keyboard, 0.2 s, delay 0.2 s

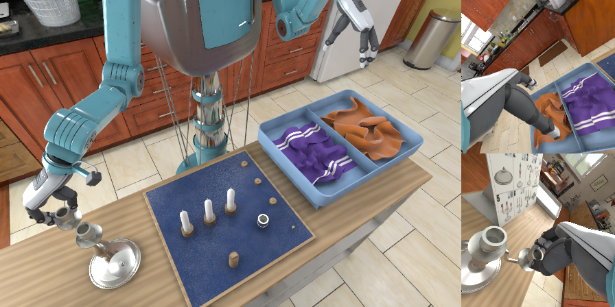R -370 533 276, 0 100 0, -85 0 -52, 19, tips 11 30 123, 23 63 125, 5 64 124. L 317 341 659, 0 100 0, -69 0 72, 96, tips 15 12 123, 21 -106 124, 4 -106 125. Base. Camera 713, 1 75 66, 100 -2 0

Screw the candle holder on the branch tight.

R> z3 thumb 0 -2 -1 index 1 2 -1 middle 0 2 0
